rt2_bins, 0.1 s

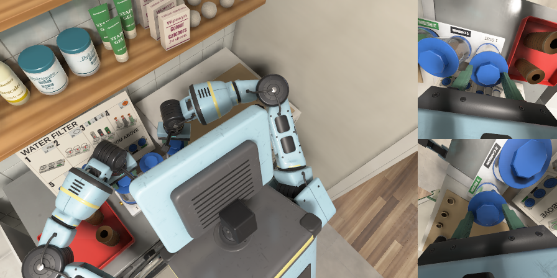R 486 -105 192, 0 0 -100, 68 73 0, 64. L 490 117 192, 0 0 -100, 2 100 0, 64. Base. Camera 85 157 1164, 31 -34 -89, -66 -75 6

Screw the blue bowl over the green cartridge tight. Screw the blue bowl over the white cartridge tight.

0 128 128 128 128 128 167 107 128 128 128 128 128 168 107 128 128 128
